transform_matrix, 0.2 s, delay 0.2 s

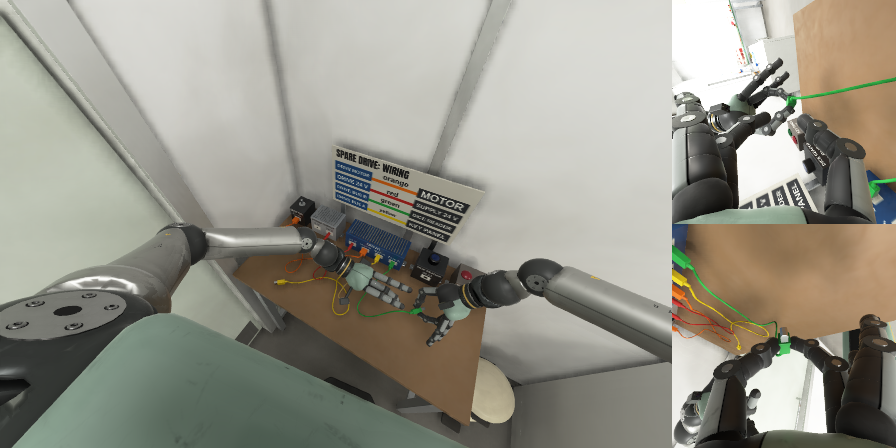R 440 -123 143, -9 51 -85, -72 -62 -30, 7, tips 0 -13 144, 23 88 141, 0 12 146, -23 86 142. L 428 -31 175, -12 -93 -35, 30 30 -90, 30, tips 0 25 145, 23 -96 135, 0 -23 147, -23 -96 135. Base. Camera 127 28 814, 61 23 -76, 35 -94 0
right matrix: 0.687 -0.721 -0.088 0.440 -0.589 -0.624 0.514 -0.123 -0.426 -0.301 -0.853 0.143; gripper: 0.007; thumb: 0.000 -0.013 0.144; index: 0.023 0.088 0.141; middle: 0.000 0.012 0.146; ring: -0.023 0.086 0.142
left matrix: -0.947 0.299 -0.120 0.428 0.214 0.304 -0.928 -0.031 -0.241 -0.905 -0.352 0.175; gripper: 0.030; thumb: 0.000 0.025 0.145; index: 0.023 -0.096 0.135; middle: 0.000 -0.023 0.147; ring: -0.023 -0.096 0.135
base: 0.000 0.000 0.000

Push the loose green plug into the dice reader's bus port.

right matrix: 0.767 -0.640 -0.042 0.426 -0.498 -0.636 0.589 -0.125 -0.404 -0.431 -0.807 0.155; gripper: 0.000; thumb: 0.000 0.012 0.130; index: 0.023 0.084 0.143; middle: 0.000 -0.026 0.121; ring: -0.023 0.079 0.145
left matrix: -0.947 0.298 -0.118 0.425 0.212 0.306 -0.928 -0.061 -0.241 -0.904 -0.353 0.163; index: 0.023 -0.100 0.132; ring: -0.023 -0.100 0.131
